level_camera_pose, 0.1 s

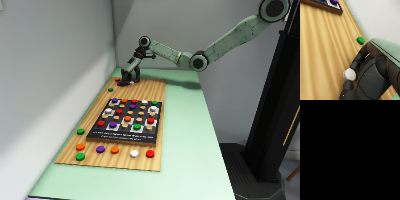R -110 523 1150, 0 100 0, -79 0 -62, 14, tips 22 32 128, 23 78 130, 8 52 88, -13 49 78. Base. Camera 527, 0 48 88, 100 -1 0
R472631537500600500421500438014t500500500i500500500m500500500r500500500 B500500500

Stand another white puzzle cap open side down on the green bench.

R472628537500600500421500438011t500503499i500497500m500500496r500500497
